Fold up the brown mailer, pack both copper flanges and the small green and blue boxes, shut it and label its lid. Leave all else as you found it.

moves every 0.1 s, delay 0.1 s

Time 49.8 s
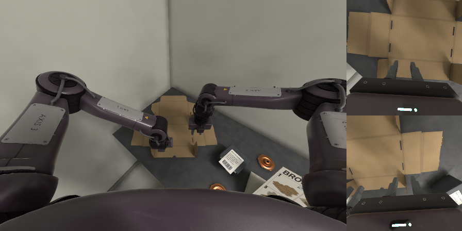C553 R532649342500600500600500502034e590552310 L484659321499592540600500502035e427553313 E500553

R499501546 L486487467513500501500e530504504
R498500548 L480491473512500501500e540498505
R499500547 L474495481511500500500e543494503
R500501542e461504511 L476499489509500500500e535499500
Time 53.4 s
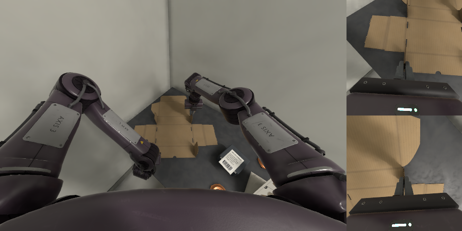C553 R530663383501600500600499503001e547566315 L470665314498581559600500503003e432555314 E500553

hold
hold
hold
R502500492503500500500 L500497502493499500500e486484499
R502496492507500500500 L500494505486499500500e470475494
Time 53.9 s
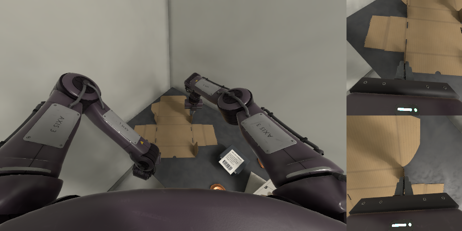C553 R531663383501600502600499503001e553565316 L469665315498583556600500503002e430552313 E500553

R501495491511499501500e554494498 L501493509481500500500e459480489
R500494490514499501500e554499493 L502492513477500499500e453490485
R499493489517499501500 L501492516473499499500e461502485
R499494487518499501500 L500493519472499499500e479505491
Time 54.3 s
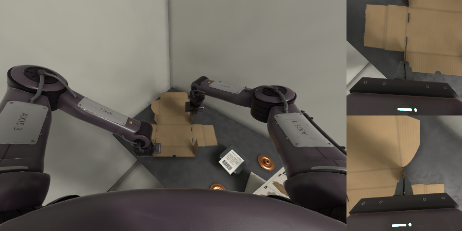C553 R531660380501597524600498502001e577562314 L469661320498597523600502502002e412547308 E500553

R498495485519498501500 L499495520472499498500e500501500
R498496484519498501500 L499499521472498499500e516504508
R498497483519498502500 L500502520480498499500e520507510
R497498483518497502500 L501505520497498499500
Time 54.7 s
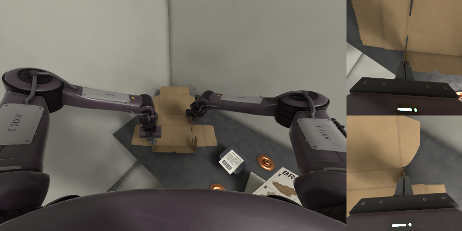C553 R531658375500584554600499501001e591562308 L469659328500598481600501502002e416548310 E500553

R496500483518497501500 L500508522509498499500
R495501484517498500500 L499510521512498499500
R497503484512498501500 L499512519512498500500
R498505485 L499515517512498500500
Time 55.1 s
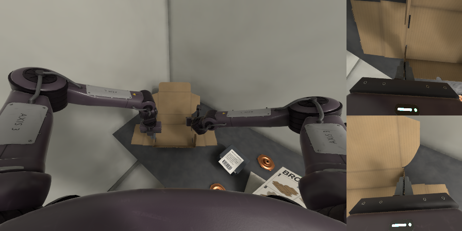C553 R531658369500566575600500501002e596564305 L468662337500600495600500502003e416549310 E500553

R498507484 L500516514511498501500
R497509481496497500500 L500515510509498501500
R497511480495498499500 L500514507507499501500e501514500
R498514480495498499500 L500512503e499514499
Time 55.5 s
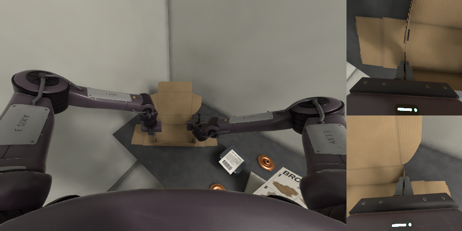C553 R531659364500567575600500501002e597564304 L468665342500600505600500503003e416551310 E500553

R498515482495498500500 L499509500503499500500e501513500
R499517484495498500500
R500517486
R499517489496498499500
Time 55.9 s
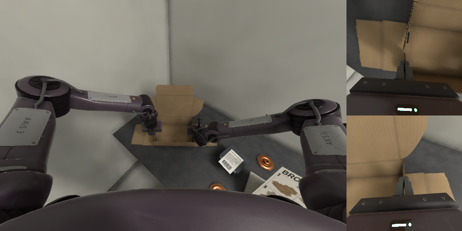C552 R531664359499568573600500501002e597566305 L468666343500600507600500503002e415553310 E500553

R499515492496498499500
R499514493496498500500
R500512495
R500510497
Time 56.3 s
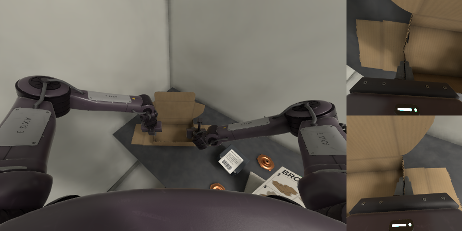C552 R531667356499569572600500502002e596567305 L468666343500600507600500503002e415554310 E500553

hold
hold
L500507497500500501523
hold
hold
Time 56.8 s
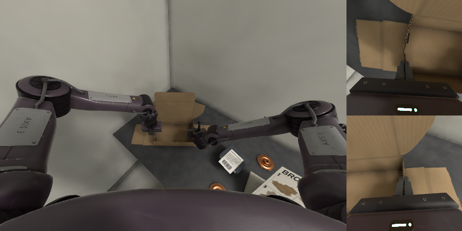C552 R532667356499570571600500502001e596567305 L468666344500600507600500503002e416554310 E500553

L499507497
hold
hold
L499490499501500500500
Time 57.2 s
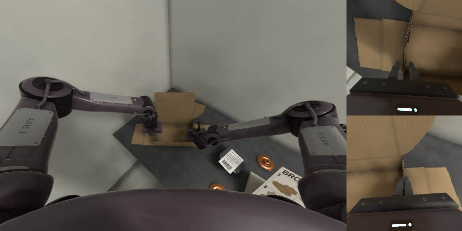C553 R531667356499570571600500502001e596567304 L468668343499600507600500503025e416554310 E500553

L498471499501502500500
L489464502500502500475
L472477507498501500500
L457493510496501500500
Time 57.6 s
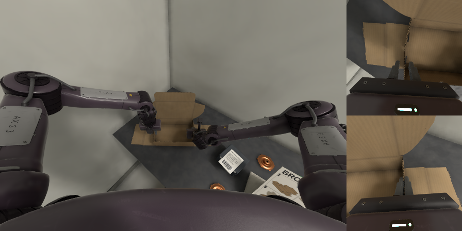C552 R531667356499570571600500502001e596567305 L464657343500600508600500501025e409547307 E500553

L451503511495501500500
L451510510496500500500
L451519506
L451525502499500500500
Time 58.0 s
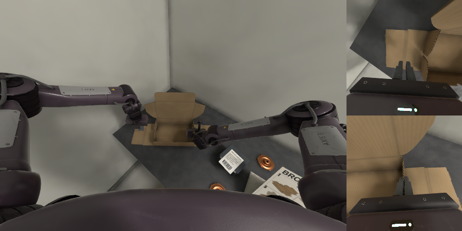C552 R532667356499570571600500502001e596567304 L443659347500600501600500500000e400549301 E500553

L451527501e485517490
L461522500
L481511499
hold
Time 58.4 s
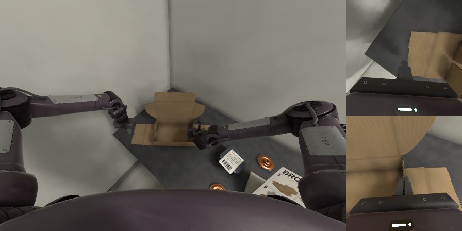C553 R532667356499570571600500502001e597567304 L425670347500600500600500500000e395553297 E500553

hold
hold
hold
L501500501
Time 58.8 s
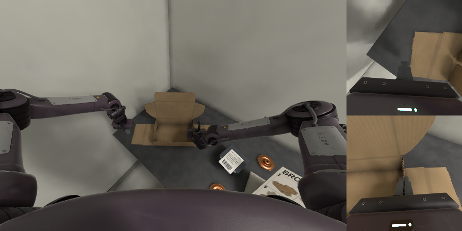C552 R532667356499570571600500502001e596567304 L425670347500600501600500500000e395553297 E500553

hold
hold
L501500500
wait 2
L501514501
